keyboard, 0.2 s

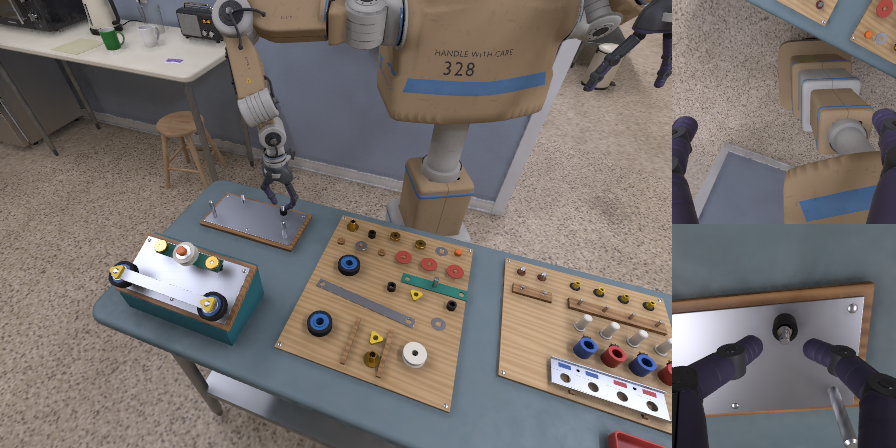R -158 713 790, 0 100 0, 88 0 -47, 29, tips 0 -24 145, 0 22 145. L 574 312 702, 0 100 0, -99 0 -11, 126, tips 0 75 146, 0 -74 147. Base. Camera 1653, 0 71 70, 100 0 0

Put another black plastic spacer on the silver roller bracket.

R> r14 z4 thumb 0 3 -1 index 0 -3 0
